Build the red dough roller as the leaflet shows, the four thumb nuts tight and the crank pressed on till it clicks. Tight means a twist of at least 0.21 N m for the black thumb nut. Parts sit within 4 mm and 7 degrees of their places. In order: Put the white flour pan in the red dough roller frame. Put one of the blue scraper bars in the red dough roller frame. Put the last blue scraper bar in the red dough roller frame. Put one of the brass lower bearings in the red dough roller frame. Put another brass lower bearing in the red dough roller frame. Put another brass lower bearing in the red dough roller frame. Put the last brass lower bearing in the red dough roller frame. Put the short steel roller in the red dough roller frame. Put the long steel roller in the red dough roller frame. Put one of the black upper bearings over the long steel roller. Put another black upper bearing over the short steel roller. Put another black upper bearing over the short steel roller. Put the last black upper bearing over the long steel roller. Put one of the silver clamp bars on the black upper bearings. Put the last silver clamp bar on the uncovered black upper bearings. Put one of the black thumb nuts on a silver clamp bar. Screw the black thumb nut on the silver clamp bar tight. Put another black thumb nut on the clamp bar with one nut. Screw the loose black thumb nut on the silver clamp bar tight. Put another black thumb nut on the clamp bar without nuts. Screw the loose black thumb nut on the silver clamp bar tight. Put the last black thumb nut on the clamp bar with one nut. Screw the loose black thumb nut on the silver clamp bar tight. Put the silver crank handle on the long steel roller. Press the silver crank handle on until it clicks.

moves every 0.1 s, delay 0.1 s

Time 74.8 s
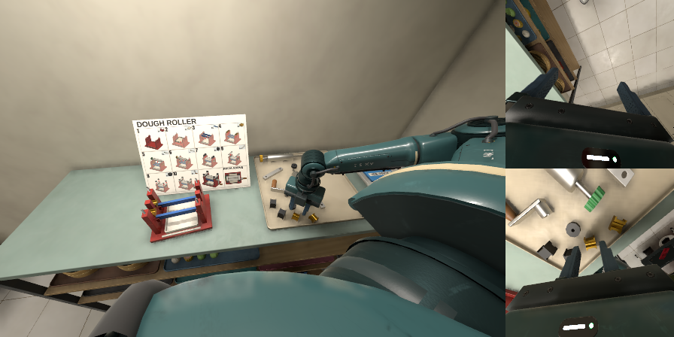C544 R541630330501600501588499452036e606545311 L378581225501600500452500412110e389540153 E469543

R499511496500499500500
R500518499
R501520500
R500518500
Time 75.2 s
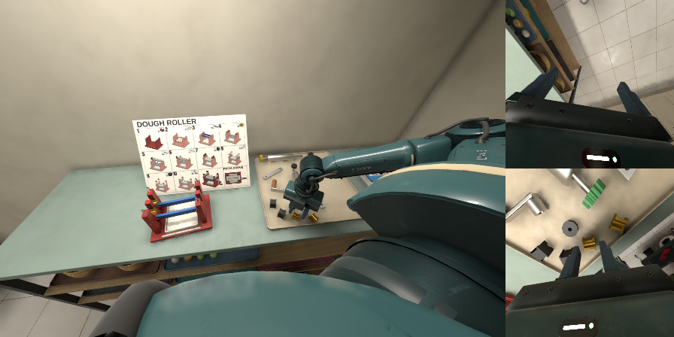C544 R540635328501600500588499453036e605546312 L378581225501600500452500412110e389540153 E469543

R500510500
R500503500
hold
R500500500500500500465
hold
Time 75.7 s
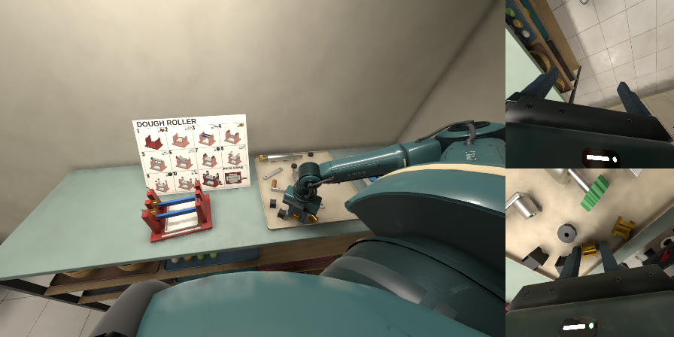C544 R540639328501600501588499453036e604548314 L378581225501600500452500412110e389540153 E469543

hold
hold
hold
hold
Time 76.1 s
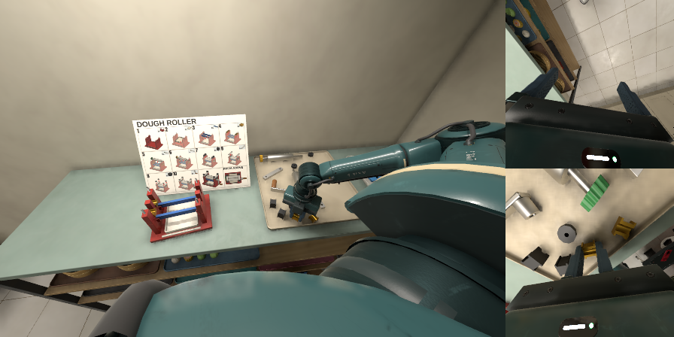C544 R540639328501600500588499453023e604548314 L378581225501600500452500412110e389540153 E469543

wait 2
R500487500
R497473501
R487464502500497500500
R476460502500494500500
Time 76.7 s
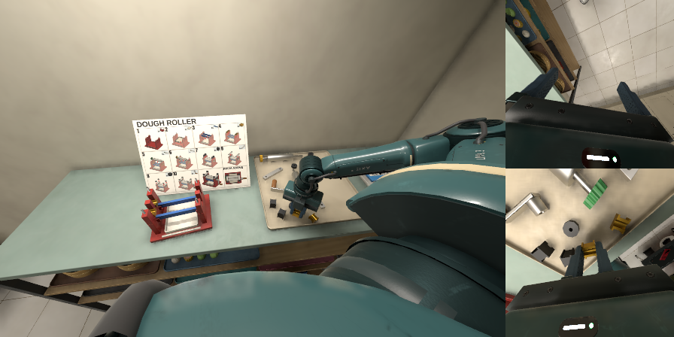C544 R539632329501600501588499453023e605546312 L378581225501600500452500412110e389540153 E469543

R461465503500490499500
R450474505500488499500e465507533
R445480506500486500500e457506535
R445482506500486500500e454504532
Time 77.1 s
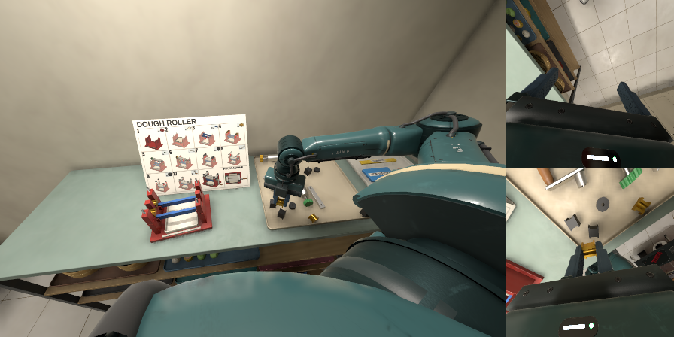C544 R521618330502600501595499468023e596547321 L378581225501600500452500412110e389540153 E469543

R446482505500486500500e450503528
R445481506500486501500e448498524
R443482507500486501500
R443483508500486500500
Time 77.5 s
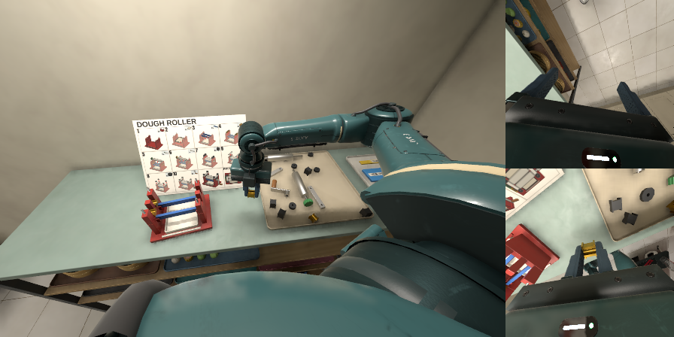C544 R501611333501600501599499487023e574548334 L378581225501600500452500412110e389540153 E469543

R443483508500486500500
R443483507500486501500
R443484508501486501500
R446487508501486501500
